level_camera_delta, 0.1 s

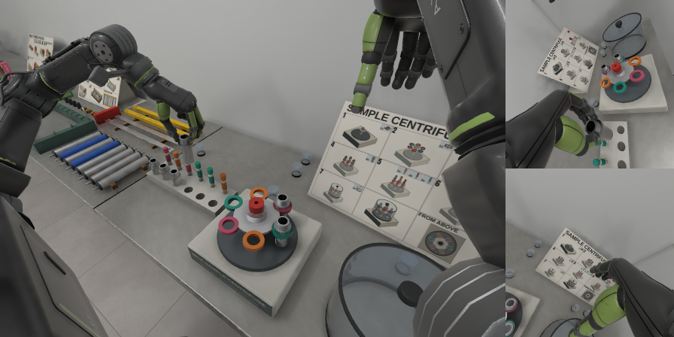R 168 128 329, 0 100 0, 67 0 74, 96, tips 15 -12 123, 21 106 124, 4 106 125, -13 107 122, -28 104 102. L -171 294 493, 0 100 0, -100 0 9, 17, tips 15 -31 124, 24 -62 125, 6 -62 125, -10 -42 56, -22 -41 51. Base. Camera 550, -2 62 78, 100 3 0

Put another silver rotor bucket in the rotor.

R500500500 L532499461500500500485t502481494i497509497m500508496r499500501l500500500 B500500500
